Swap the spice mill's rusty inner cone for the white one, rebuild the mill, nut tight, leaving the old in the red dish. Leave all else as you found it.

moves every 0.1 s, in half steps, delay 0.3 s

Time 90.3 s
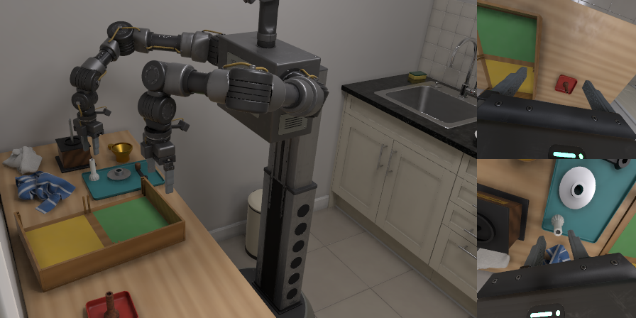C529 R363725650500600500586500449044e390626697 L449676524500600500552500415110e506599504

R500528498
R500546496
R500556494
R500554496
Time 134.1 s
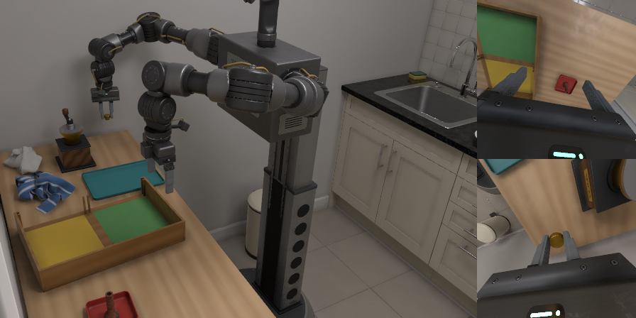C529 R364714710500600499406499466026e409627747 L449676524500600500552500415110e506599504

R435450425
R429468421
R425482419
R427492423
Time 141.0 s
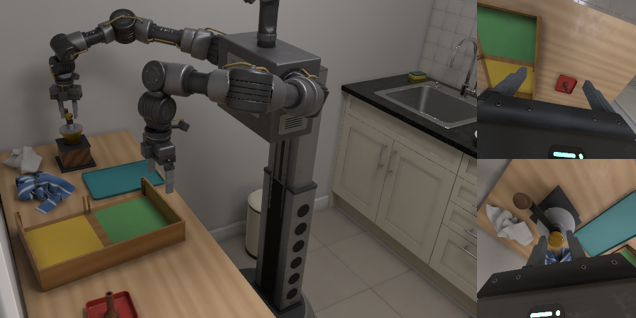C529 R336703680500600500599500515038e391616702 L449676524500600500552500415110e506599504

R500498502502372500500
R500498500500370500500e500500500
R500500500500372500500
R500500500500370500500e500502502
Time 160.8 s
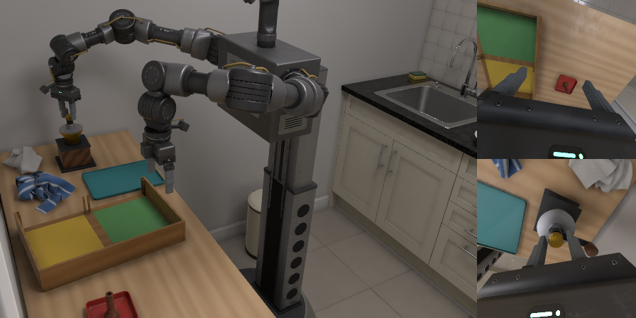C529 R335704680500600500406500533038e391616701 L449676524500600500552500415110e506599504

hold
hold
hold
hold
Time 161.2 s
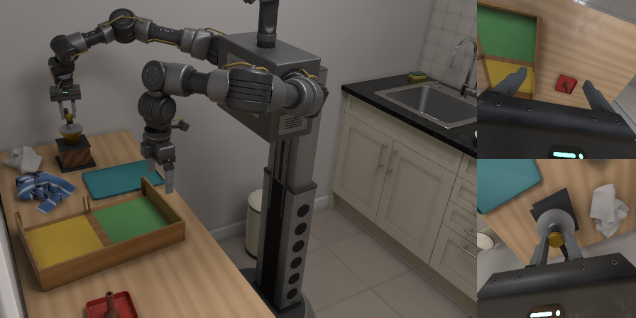C529 R336704680500600500406500467027e392615701 L449676524500600500552500415110e506599504

R498498500500528500500
R498498500500574500500
R498498500500612500500
R498498500500628500500
R498498500500632500500
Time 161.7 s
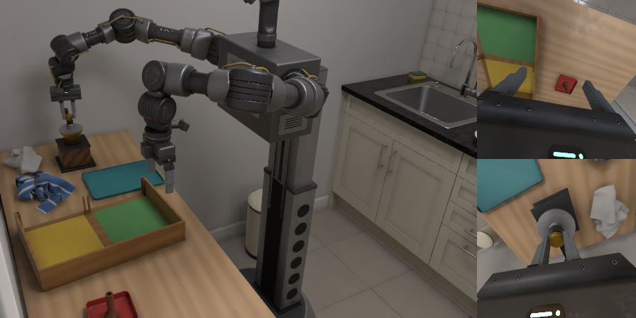C529 R336704680500600500404500471026e392616701 L449676524500600500552500415110e506599504

R498498500500634500500
R500498500500634500500e498512500
R500498500500632502500e500498502
R500498500500632502500
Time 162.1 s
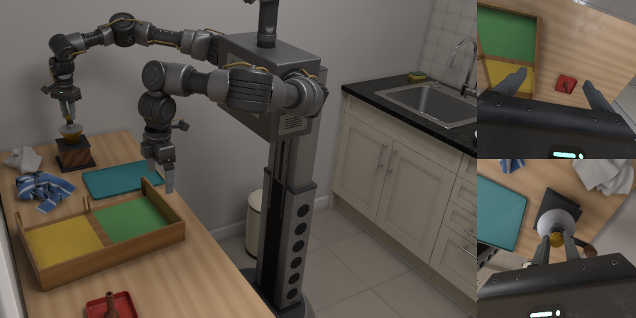C529 R335704680500600500412500548026e391620702 L449676524500600500552500415110e506599504

R500498500500630500500e500502500
R500500500500628500500e500500498
R500500498500630500500e500496496
R500500498500630500500e500500498
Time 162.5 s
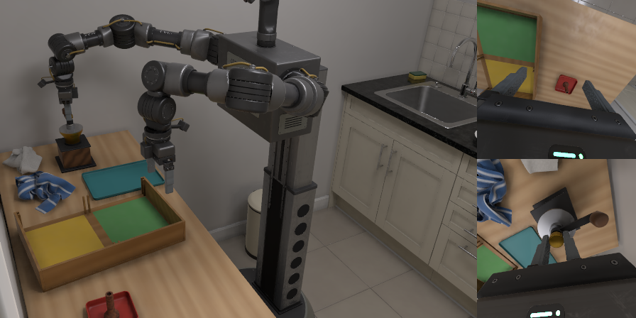C529 R335704680500600500484500599026e391621702 L449676524500600500552500415110e506599504

R500500498500628500500e500500500
R500500498500628500500e500500500
R500500498500630500500e500500500
R500500498500630500500e500500500
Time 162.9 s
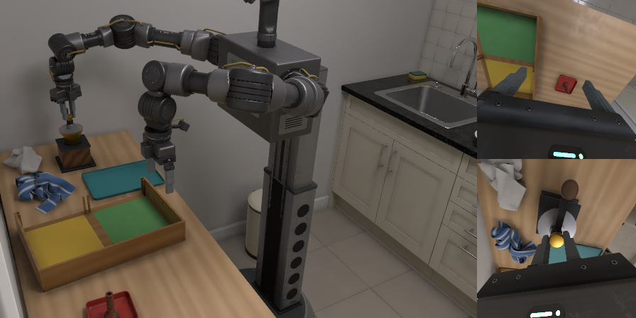C529 R335704680500600500566500575026e391621702 L449676524500600500552500415110e506599504

R500500498500630500500e500500498
R498500498500628500500e500500500
R498500498500628500500e500500500
R498500498500618500500e500498500
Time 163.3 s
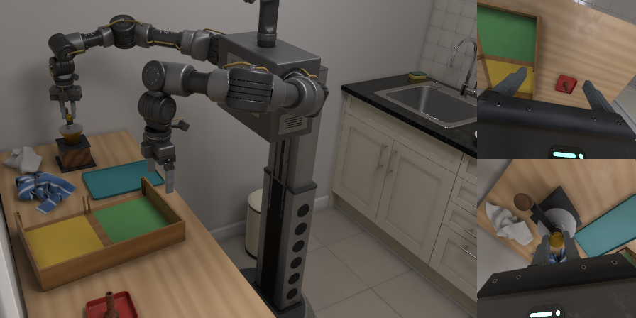C529 R336704680500600500600500496026e391621702 L449676524500600500552500415110e506599504

R498500498500604500500
R498500498500594500500e500500498
R498500498500588502500
R500500498500588502500e500498500
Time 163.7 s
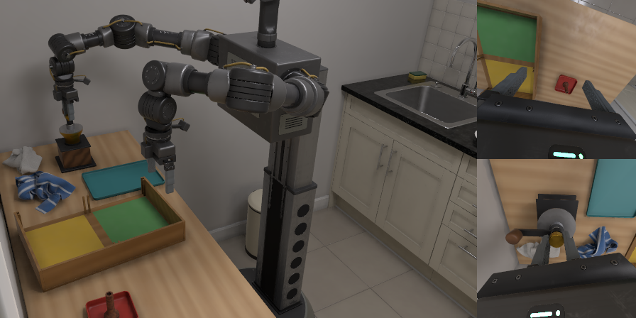C529 R336704680500600500563500422026e391621702 L449676524500600500552500415110e506599504

R502500498500588500500
R504500498498570500500
R504500498498540500500
hold
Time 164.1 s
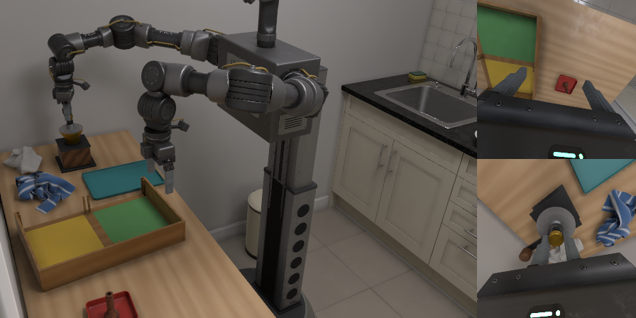C529 R335704680499600501507501400027e391621702 L449676524500600500552500415110e506599504

hold
hold
R502500498500504500522
hold
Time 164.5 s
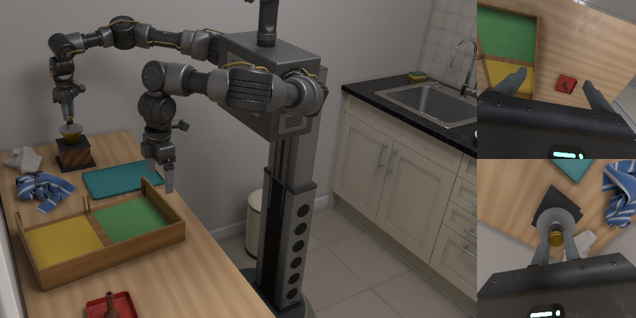C529 R335704680499600500477500403027e391622702 L449676524500600500552500415110e505599504

hold
hold
hold
R500500500
R500492500500500500512
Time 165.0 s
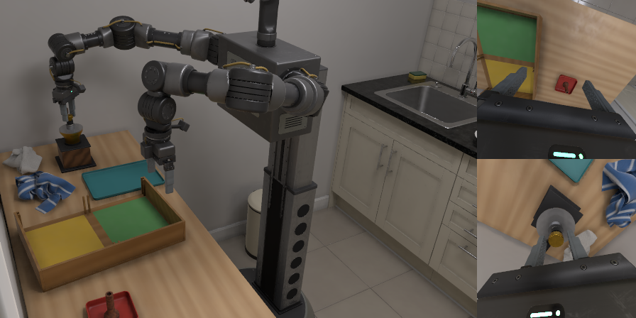C529 R335704680499600500476500403048e391622702 L449676524500600500552500415110e506599504

R500480500
R502460500500498500500e504466498
R506438498500496500500e508448502
R524434500500488500540e514442526
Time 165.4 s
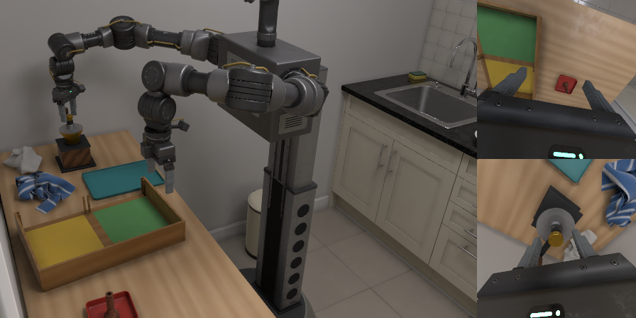C529 R335703680499600501475500403060e391622702 L449676524500600500552500415110e506599504

R552452501500476500540e521448558
R578476507500464498536e527462582
R596488507500454498500e531474590
R602492507500450498500e531486586
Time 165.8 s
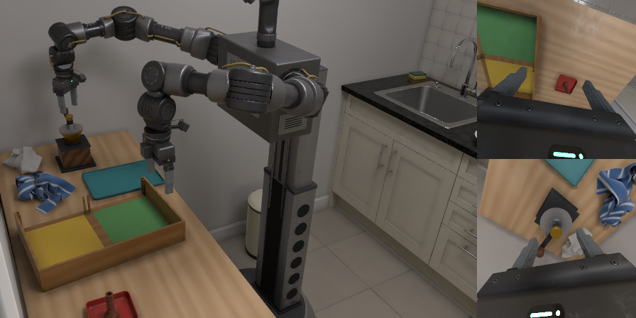C529 R338692679499600500481500402082e392614704 L449676524500600500552500415110e506599504

R602494507500450500500e531492578
R586494505500460500500e527492558
R562496503500470498500e520488536
R536498502500482498500e512486516
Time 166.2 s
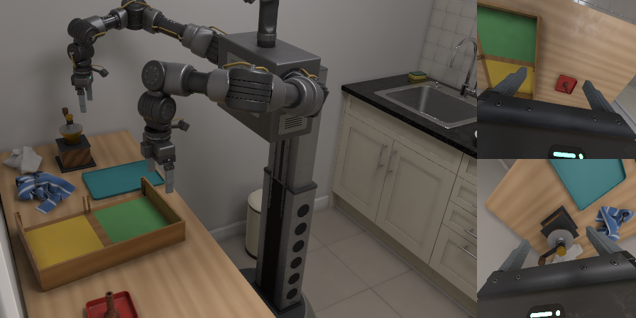C529 R357690681499600500512500401110e398608721 L449676524500600500552500415110e506599504

hold
hold
R500500500
hold
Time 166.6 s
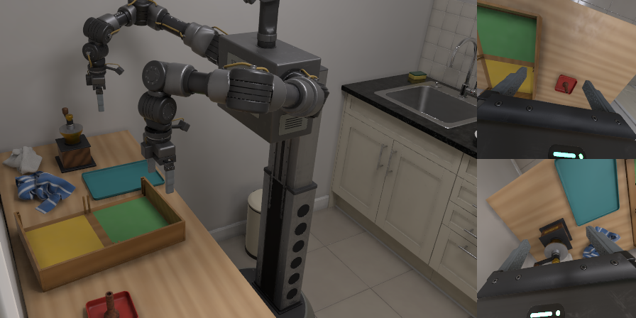C529 R368689681499600500530501404110e402605729 L449676524500600500552500415110e506599504

hold
hold
hold
hold
hold
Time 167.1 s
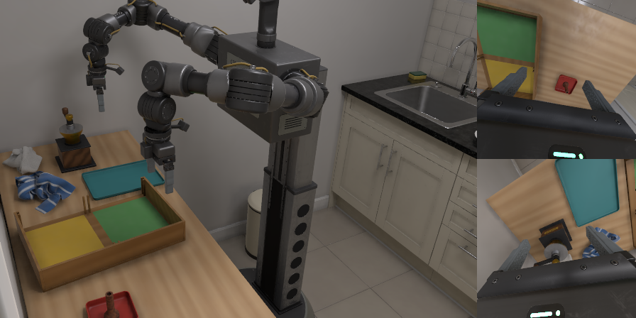C529 R368689682499600500530500404110e402605730 L449676524500600500552500415110e506599504

hold
hold
hold
hold
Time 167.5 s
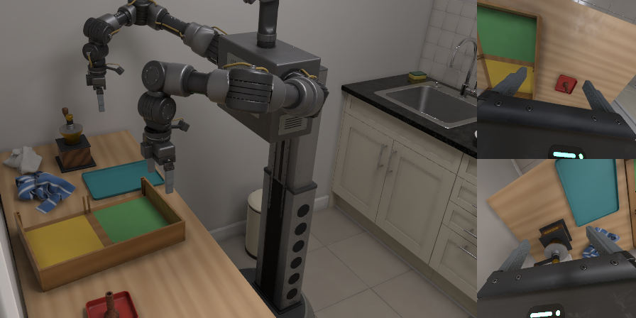C529 R368689682499600500530500404110e402605730 L449676524500600500552500415110e506599504

hold
hold
hold
hold
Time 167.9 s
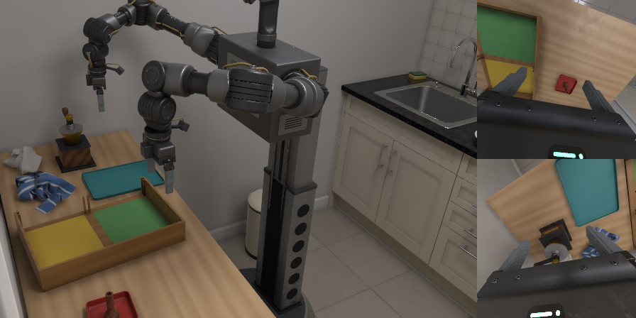C529 R368689682499600500530500404110e402605729 L449676524500600500552500415110e506599504

done
